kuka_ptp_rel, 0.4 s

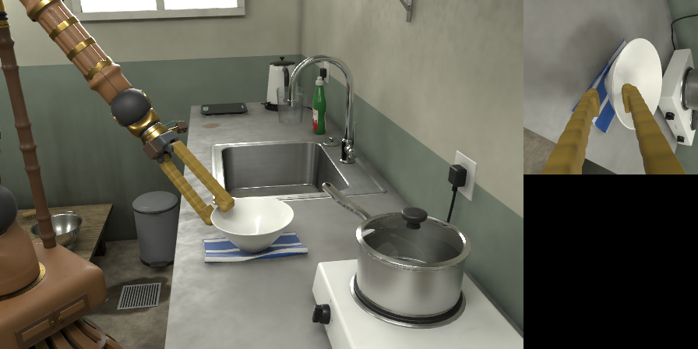R joints -34 3 142 -115 19 43, 605 289 80, 71 13 -70, 68 13 72, 40. Camera 1326 -423 578, -59 72 -38, 78 62 -3

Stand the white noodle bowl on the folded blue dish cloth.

PTP_REL {A1 -1.94, A2 -5.77, A3 0.02, A4 19.34, A5 -0.22, A6 -18.75}
